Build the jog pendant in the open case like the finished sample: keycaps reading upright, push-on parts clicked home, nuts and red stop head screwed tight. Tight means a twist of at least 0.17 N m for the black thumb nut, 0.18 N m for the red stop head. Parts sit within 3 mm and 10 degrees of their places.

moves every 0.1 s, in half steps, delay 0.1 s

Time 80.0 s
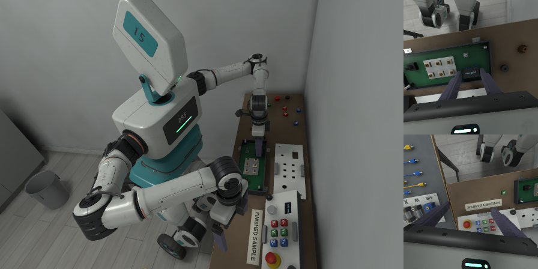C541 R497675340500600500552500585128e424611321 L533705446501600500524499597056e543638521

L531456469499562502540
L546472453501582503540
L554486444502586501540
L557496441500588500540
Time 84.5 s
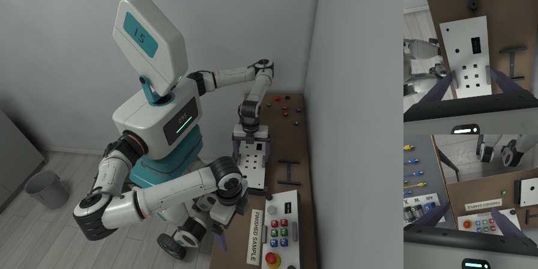C541 R497675340500600500552500585128e424611321 L522701429500600500597500477115e547636500

L500512500
L500512500
L500510500
L500510500
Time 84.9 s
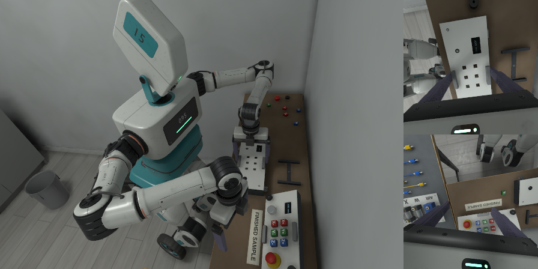C541 R497675340500600500552500585128e424611321 L522703429500600500597500477115e547637500

L500510500
L500508500
L500504500
hold
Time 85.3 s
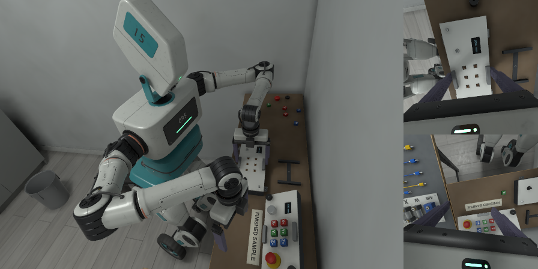C541 R497675340500600500552500585128e424611321 L522705429500600500597500477115e547638500

L500500500
hold
L500500500500500500510
hold
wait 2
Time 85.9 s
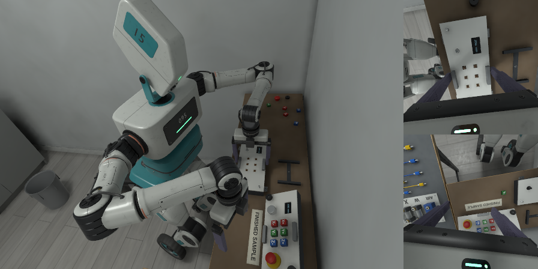C541 R497675340500600500552500585128e424611321 L522706429500600500597500477125e547638500

L500498500
L500482500
L502466507
L518460541
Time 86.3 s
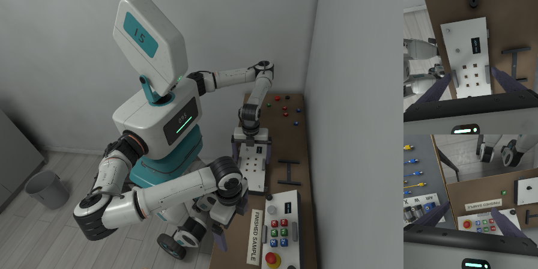C541 R497675340500600500552500585128e424611321 L522703429500600500597500477125e547638500

L539462582500500500460
L552474608500500500460
L557490619502500501460
L556504620e443502624
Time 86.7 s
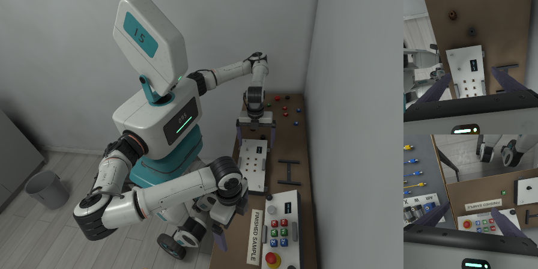C541 R497675340500600500552500585128e424611321 L531696448500600499597500477125e543635519

L552514615
L543526594503500499460
L532538568503500499460
L518540537503500499470
